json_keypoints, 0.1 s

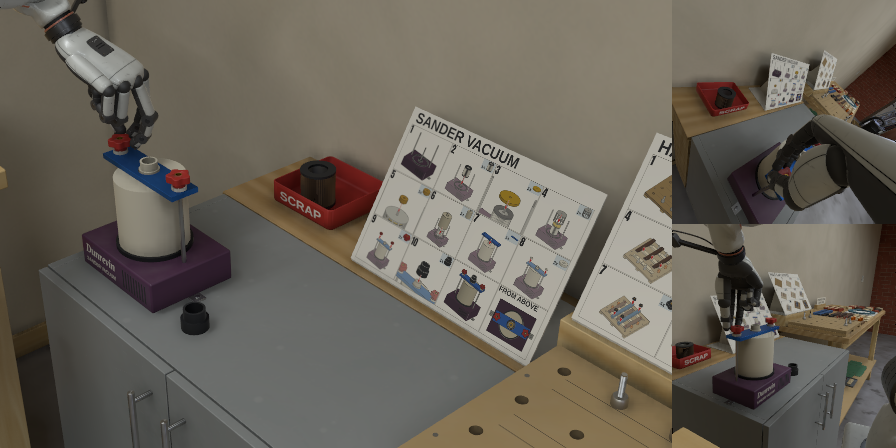R 531 -83 238, 1 0 -100, 24 -97 0, 11, tips 33 54 173, 34 77 176, 13 96 181, -14 61 79, -31 60 72. Base. Camera -686 -1413 1114, 70 50 -51, 59 -81 1
{"arm": {"points": [530.1, -83.2, 357.8, 527.6, -68.4, 237.7, 535.0, -98.4, 237.9], "thumb": [33.1, 54.2, 173.5], "index": [33.5, 77.3, 176.1], "middle": [13.4, 95.6, 181.4], "ring": [-14.1, 60.5, 79.5], "little": [-31.3, 59.9, 72.3]}, "base": [0.0, 0.0, 0.000]}

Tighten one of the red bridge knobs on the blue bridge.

{"arm": {"points": [521.3, -87.0, 363.4, 516.8, -71.7, 243.4, 523.4, -102.2, 243.3], "thumb": [32.1, 54.2, 173.1], "index": [33.1, 77.1, 175.4], "middle": [12.9, 95.3, 180.6], "ring": [-14.3, 60.4, 79.8], "little": [-30.8, 59.9, 72.2]}, "base": [-0.4, 0.0, 0.000]}
